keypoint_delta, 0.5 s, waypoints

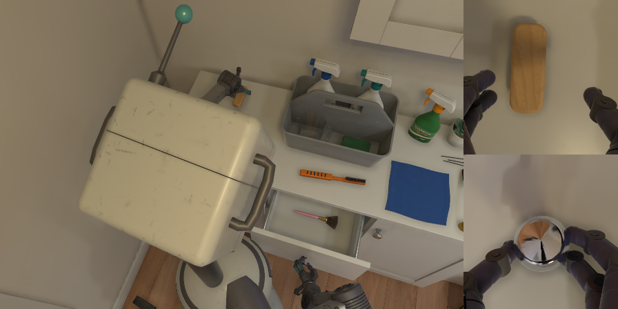R 152 1309 265, -5 59 81, -83 -47 29, 23, tips 0 -19 96, 8 21 96, -8 10 98. L -49 1083 843, 17 87 46, 93 1 -36, 58, tips 0 35 96, 8 -34 97, -8 -34 97. Camera 1973, -7 88 47, 100 7 0

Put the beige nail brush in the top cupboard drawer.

R484501452484493506513509496t500530482i500475490m500472483 L496535514497496511504496504t500500500i500500499m500500499
